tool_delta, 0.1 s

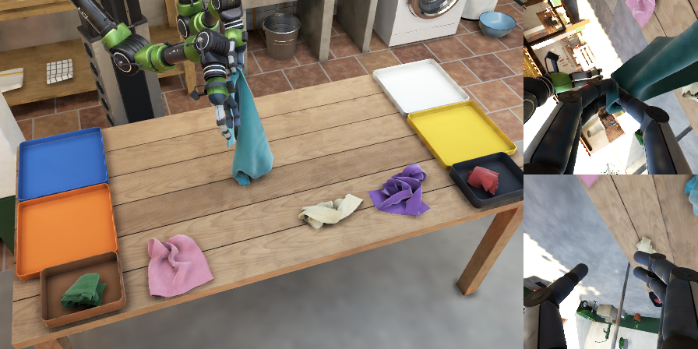R -92 940 1026, 26 91 -33, 16 30 94, 59, tips 0 -39 145, 12 38 146, -12 37 147. L -95 920 1267, -6 40 -91, 50 81 32, 0, tips 0 8 146, 12 -4 148, -12 -6 148. Base. Camera 1393, 0 74 67, 100 0 0

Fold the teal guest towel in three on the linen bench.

R498498492500500500499t500500500i500500500m500500500 L497493497t500488495i500509496m500508496 B500500500
